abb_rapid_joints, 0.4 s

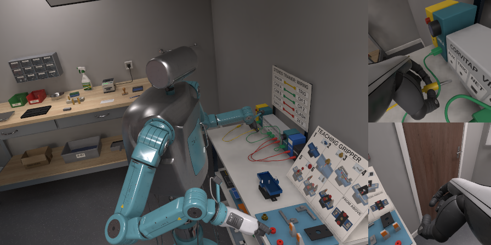R joints -19 42 34 134 56 -64 60, 399 -361 263, 39 60 -70, 84 -54 0, 12, tips 17 28 106, 18 66 108, 6 43 74. L joints -3 29 23 90 -3 -80 109, 346 616 28, 43 7 -90, 45 -88 15, 2, tips 17 -34 106, 20 -57 109, 6 -45 62. Torso joints 420. Base. Camera 425 -960 933, -30 84 -45, 95 28 -13
T_ROB_R: MoveAbsJ [-19.2,41.7,33.7,133.9,56.2,-63.5,59.7], vmax, fine, tool0;
T_ROB_R: g_MoveTo 11.5;
T_ROB_R: Set_thumb [16.9,28.1,106.0];
T_ROB_R: Set_index [17.6,65.7,108.0];
T_ROB_R: Set_middle [6.5,43.5,74.3];
T_ROB_L: MoveAbsJ [-2.6,29.3,22.5,90.2,-3.0,-79.8,108.8], vmax, fine, tool0;
T_ROB_L: g_MoveTo 2.2;
T_ROB_L: Set_thumb [16.9,-34.1,106.2];
T_ROB_L: Set_index [19.6,-57.4,108.8];
T_ROB_L: Set_middle [6.2,-45.1,62.1];
Set_torso [420.1];
Set_base [0.0,0.0,0.0];

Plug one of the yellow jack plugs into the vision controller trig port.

T_ROB_R: g_MoveTo 11.6;
T_ROB_R: Set_thumb [16.6,27.3,106.0];
T_ROB_R: Set_index [17.6,65.6,108.0];
T_ROB_R: Set_middle [6.5,43.6,73.8];
T_ROB_L: MoveAbsJ [1.5,28.5,21.5,85.9,-6.9,-77.9,112.6], vmax, fine, tool0;
T_ROB_L: g_MoveTo 0.0;
T_ROB_L: Set_thumb [19.1,-44.6,101.6];
T_ROB_L: Set_index [20.7,-46.6,102.8];
T_ROB_L: Set_middle [6.2,-44.5,62.7];
Set_base [0.1,0.0,0.0];
